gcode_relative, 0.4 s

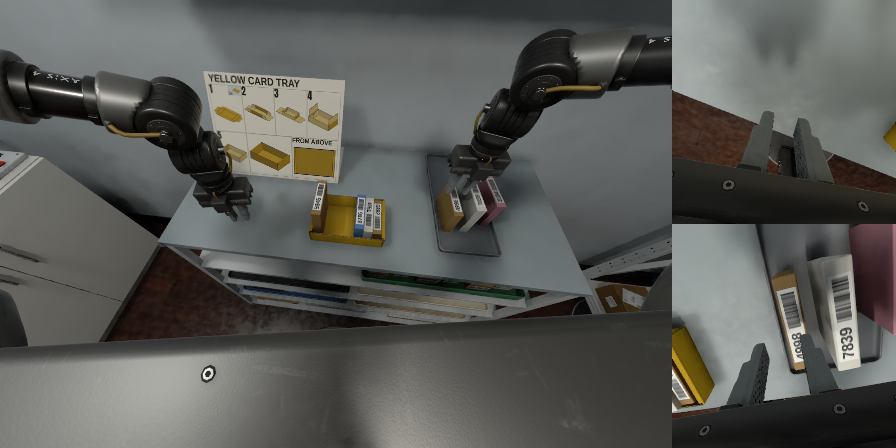R 492 -344 135, 0 1 -100, -14 -99 -1, 32. L 462 231 97, 0 0 -100, 3 -100 0, 22. Base. Head -3 58. Camera 119 -4 587, 53 -3 -85, -5 -100 0

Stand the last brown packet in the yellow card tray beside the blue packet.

T1 G91 G1 X-0.3 Y-8.9 Z-1.9
